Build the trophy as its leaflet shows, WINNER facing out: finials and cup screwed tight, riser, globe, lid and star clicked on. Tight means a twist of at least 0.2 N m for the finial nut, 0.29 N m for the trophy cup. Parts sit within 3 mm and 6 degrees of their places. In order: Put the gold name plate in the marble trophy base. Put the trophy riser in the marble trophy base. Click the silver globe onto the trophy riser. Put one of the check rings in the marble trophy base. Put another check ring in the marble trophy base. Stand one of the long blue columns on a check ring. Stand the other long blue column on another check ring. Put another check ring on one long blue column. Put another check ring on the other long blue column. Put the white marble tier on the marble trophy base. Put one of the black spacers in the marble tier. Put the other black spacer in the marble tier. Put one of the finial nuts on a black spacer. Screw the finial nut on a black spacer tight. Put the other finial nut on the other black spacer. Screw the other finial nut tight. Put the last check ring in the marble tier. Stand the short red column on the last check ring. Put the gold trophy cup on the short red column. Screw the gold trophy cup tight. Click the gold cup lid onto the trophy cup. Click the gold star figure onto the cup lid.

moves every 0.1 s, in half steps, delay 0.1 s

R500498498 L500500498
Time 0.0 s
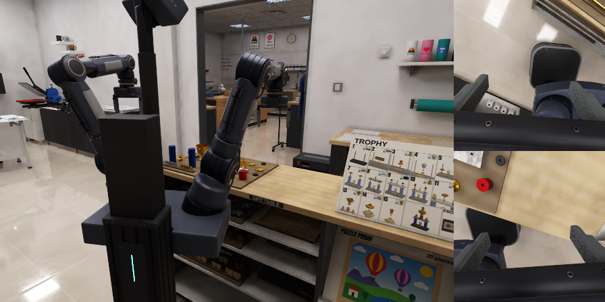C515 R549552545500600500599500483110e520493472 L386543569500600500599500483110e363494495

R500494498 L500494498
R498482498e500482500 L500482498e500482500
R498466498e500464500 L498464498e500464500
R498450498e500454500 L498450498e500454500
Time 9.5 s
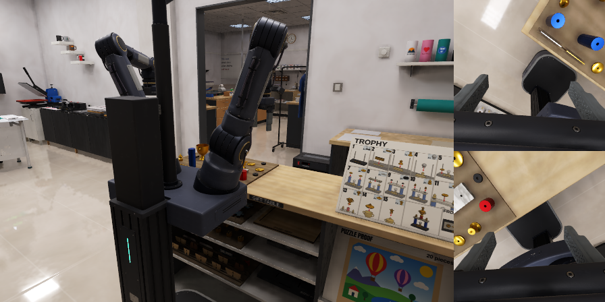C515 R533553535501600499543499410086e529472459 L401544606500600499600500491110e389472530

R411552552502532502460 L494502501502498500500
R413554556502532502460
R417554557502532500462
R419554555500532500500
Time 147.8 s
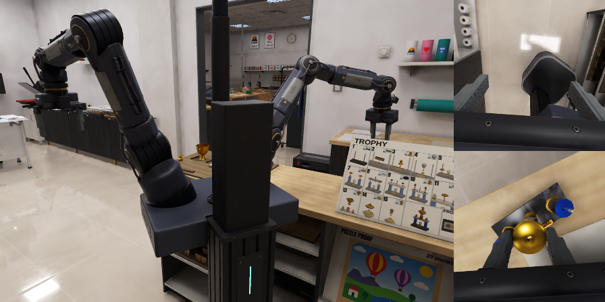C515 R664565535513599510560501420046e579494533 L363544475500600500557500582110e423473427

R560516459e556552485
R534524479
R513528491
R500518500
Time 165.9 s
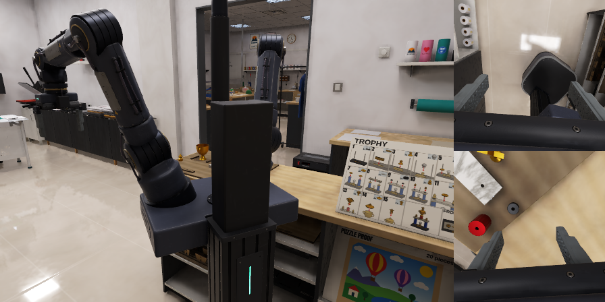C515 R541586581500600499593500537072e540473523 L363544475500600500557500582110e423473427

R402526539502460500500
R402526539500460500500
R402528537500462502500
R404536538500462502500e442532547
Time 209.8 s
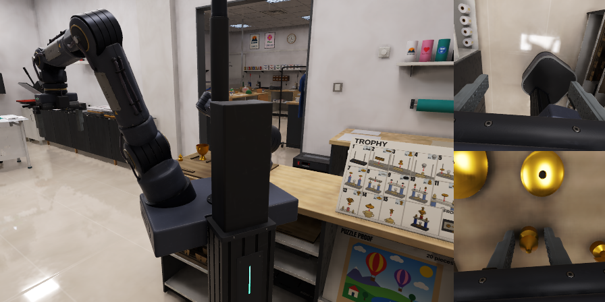C515 R505619623500600500583500445040e479528556 L362544475500600500557500582110e423473426

hold
R502498498500500498460
hold
R500498498500500500500
hold
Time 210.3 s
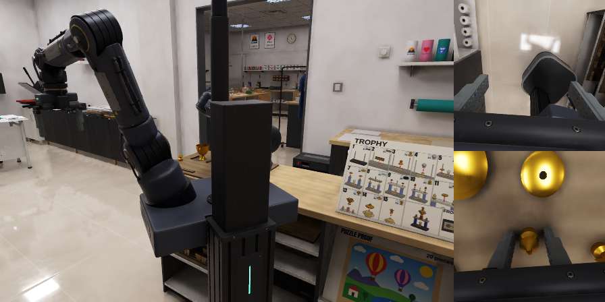C515 R505619624500600500583500445027e479529556 L362544475500600500557500582110e423473426

hold
hold
R502494498
R502474500e498492496
R502452500e497484492
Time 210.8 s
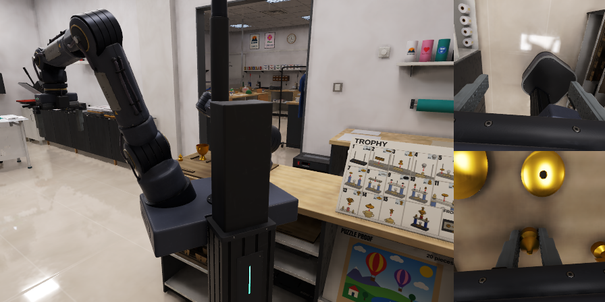C515 R505619623500600500583500445025e479528556 L362544475500600500557500582110e423473426

R500444500
R500454498
R502474498
hold
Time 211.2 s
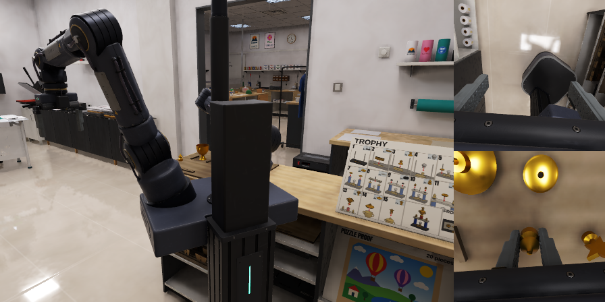C515 R505609624500600500583500445025e479524554 L362544475500600500557500582110e423473426

hold
hold
R519482488
R540464476500496500500
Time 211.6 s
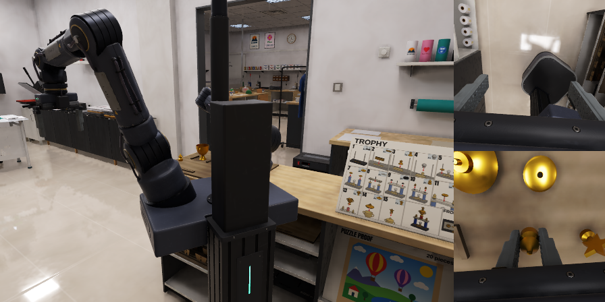C515 R505608623500600500583500445025e479523554 L362544475500600500557500582110e423473426

R566454462500486500500
R585456449500478500500e521450488
R598456443500472500500e529446489
R598460441500470500500e535446489
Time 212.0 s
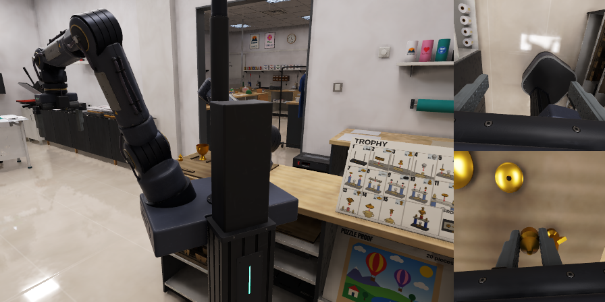C515 R519599615500600501589500454025e482514552 L363544475500600500557500582110e423473426

R602464441498470500500e545446494
R602468441498472500500e549452496
R601468445500472500500e553454497
R601468445500472500500e557456495
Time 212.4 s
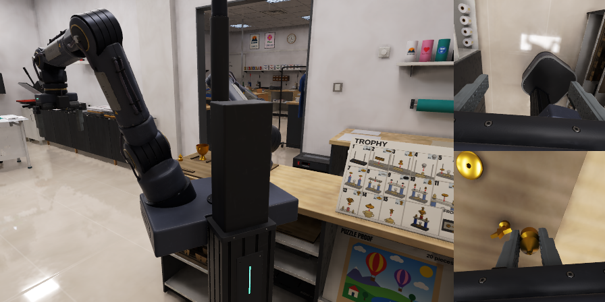C515 R542591602499600500597501477025e494500550 L363544475500600500557500582110e423473426

R600470443500470498500e559458493
R593472444500470498500e559462491
R596468442498472498500e563462492
R595466444498472500500e565464490
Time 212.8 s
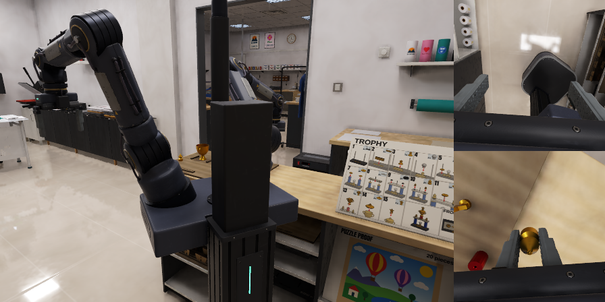C515 R560586592500600501600500495025e503493548 L363544475500600500557500582110e423473426

R598468443500472500500e570466486
R598470441500472500500e572470482
R604468439500470500500e576472481
R606468441500470500500e578478483
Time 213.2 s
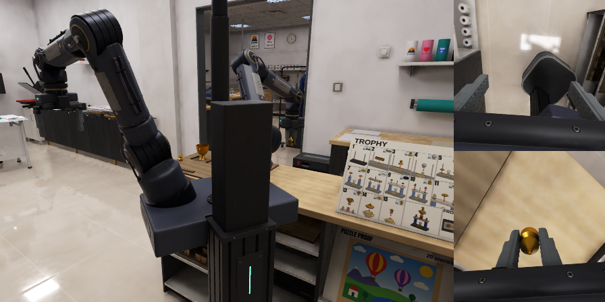C515 R583579579499600500598501518025e522485545 L363544475500600500557500582110e423473427

R606468443500470498500
R599468445500472498500
R599466445500470500500
R597468445500472500500e570496482
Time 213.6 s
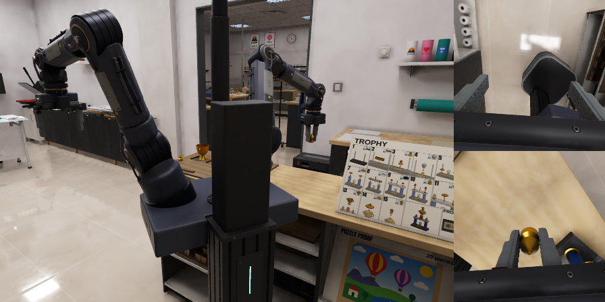C515 R601573569499600500593500536025e534482541 L363544476500600500557500582110e423473427

R598468443500472500500e565502488
R598466443500472498500e565508490
R600462441500470498500e567512490
R598462441500470498500e567518494
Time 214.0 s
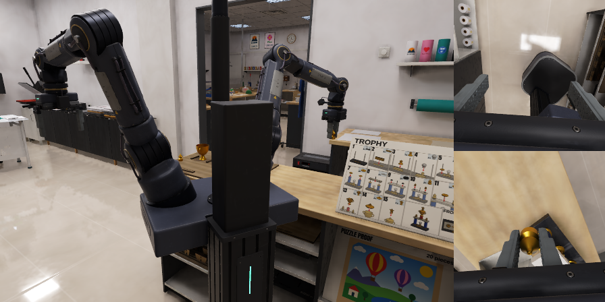C515 R622566558499600500584501555025e549482538 L363544475500600500557500582110e423473427

R594462440500472500500e566524498
R594466440500472500500e570532502
R596470440500470500500e576540501
R598474441500470498500e583546495
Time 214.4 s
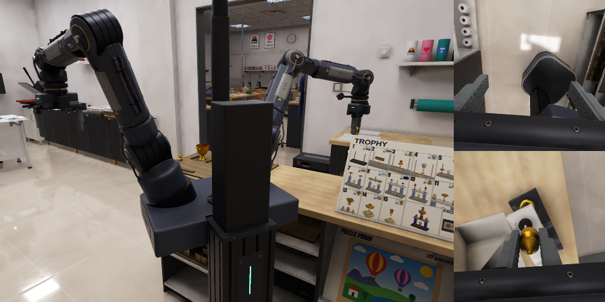C515 R641559546499600500570501571025e563487538 L363544475500600500557500582110e423473427

R600480441500472498500e589556488
R600488443502472498500e597564477
R600502443500472500500
R593520444500472500500
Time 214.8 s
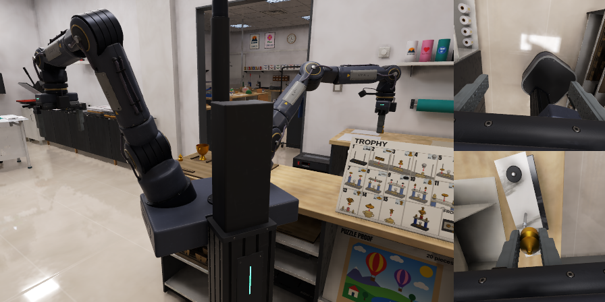C515 R662555534499600500554501584025e582499535 L363544475500600500557500582110e423473427

R573548452500478498500
R547566466502488498500
R522562484
R507544495
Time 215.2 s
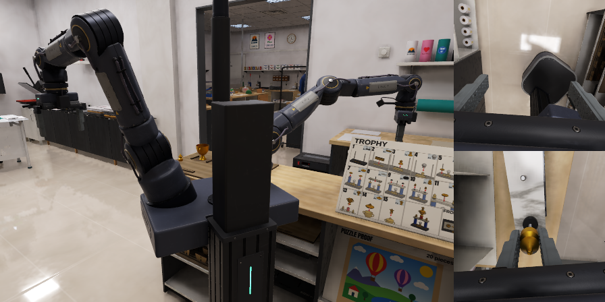C515 R676566526499600500542501591025e597512528 L363544475500600500557500582110e423473427

R498522500
hold
R498498500
hold
hold
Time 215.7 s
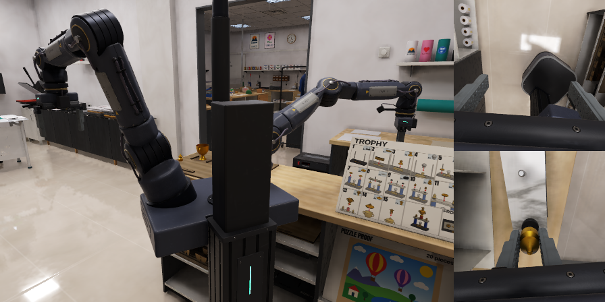C515 R676570526500600500542500591025e598514528 L363544475500600500557500582110e423473427

hold
R496498500
R494498499
hold
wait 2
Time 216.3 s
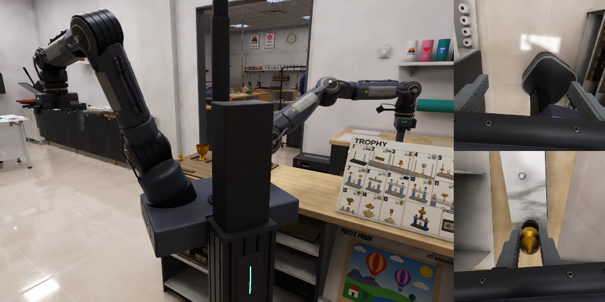C515 R675570526500600500542500591025e597513529 L363544475500600500557500582110e423473427

R502502498
R504508498
R502512500
R500510500500498498500
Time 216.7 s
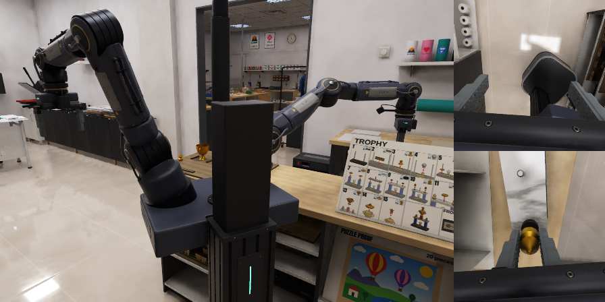C515 R676572526499600500542501591025e598514529 L363544475500600500557500582110e423473427

R498508500
R500508500
R500510500
R500512500
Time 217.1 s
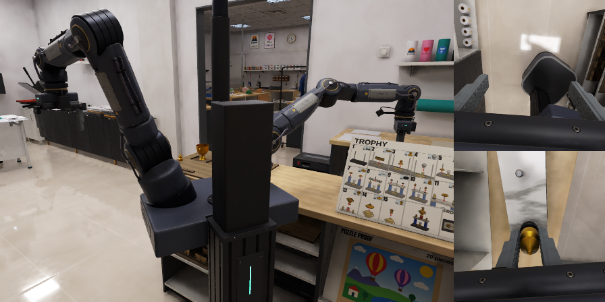C515 R676574526500600500542500591025e598514529 L363544475500600500557500582110e423473427

R500512500
R502508500
hold
R500506500
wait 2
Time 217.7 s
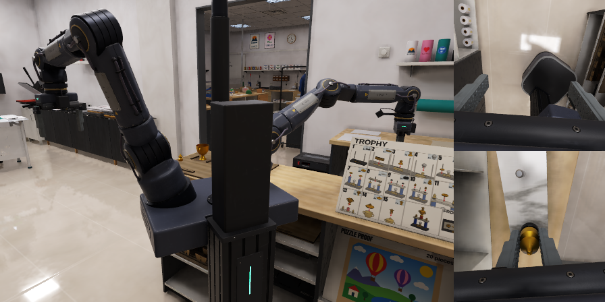C515 R676575526500600500542500591025e598515529 L363544475500600500557500582110e423473427

hold
R502504500500530500500
R502504500500564500500e503512508
R502504500500594500500
R504504500500610500500
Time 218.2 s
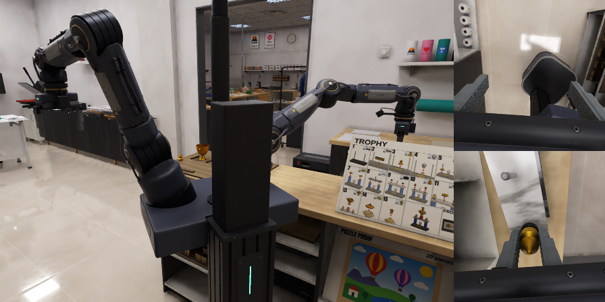C515 R676575526500600500560500580025e598515530 L363544475500600500557500582110e423473427

R502504500502622500500
R502504500500626498500e505514511
R502504498500624500500
R502506498500626500500
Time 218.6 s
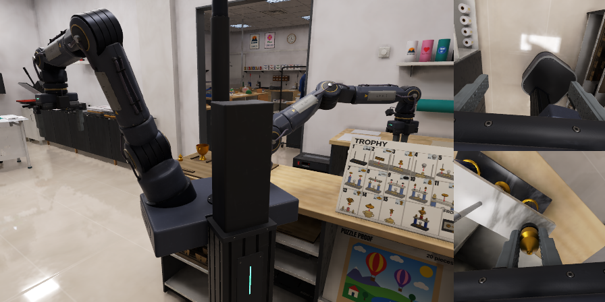C515 R676575526500600500599500511025e599517531 L363544475500600500557500582110e423473427

R504506498500626500500
R504506498500624500500e503518506
R504506498500626500500
R502506498500628500500
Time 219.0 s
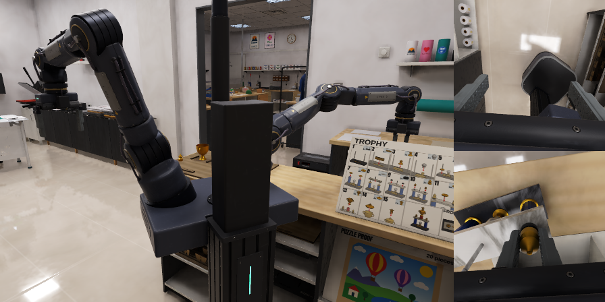C515 R677575526500600500572500431025e599520532 L363544475500600500557500582110e423473427

R502506496500626498500
R500506496500624498500
R500506496500624500500e497512508
R500506498500626500500
